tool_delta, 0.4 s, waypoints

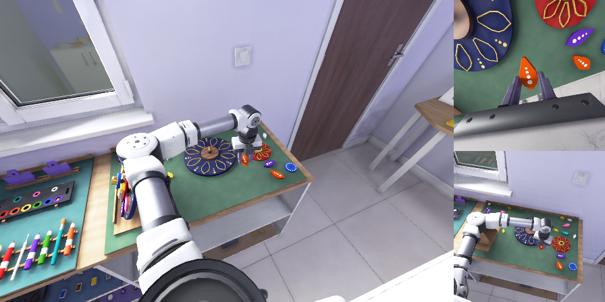R 79 573 519, 1 100 0, 98 -1 18, 35. Base. Camera 1441, 0 71 71, 100 0 0

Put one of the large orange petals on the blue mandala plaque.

R546339501500500535490 B500500500
